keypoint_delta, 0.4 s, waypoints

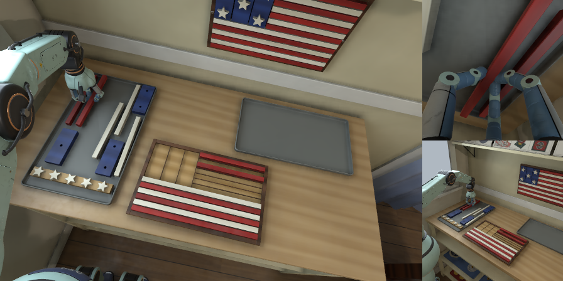R -375 778 566, 0 100 0, -98 0 20, 10, tips 0 -18 146, 6 8 143, -7 8 142. Base. Camera 1647, 9 88 46, 99 -10 0

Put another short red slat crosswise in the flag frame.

R502480495490500502510500498t500516493i491489493m509491493 B500500500
